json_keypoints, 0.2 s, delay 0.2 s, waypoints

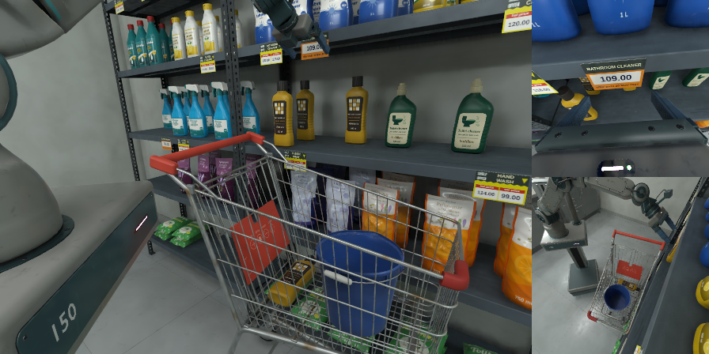R 547 667 1247, 59 60 -54, 71 -70 0, 110. Camera 342 -288 1137, 5 96 -28, 100 -7 -5
{"arm": {"points": [476.6, 594.8, 1312.2, 500.9, 712.2, 1247.0, 593.6, 621.1, 1247.0]}}

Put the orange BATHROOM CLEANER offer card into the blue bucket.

{"arm": {"points": [490.5, 618.9, 1306.7, 514.8, 736.4, 1241.6, 607.4, 645.2, 1241.5]}}
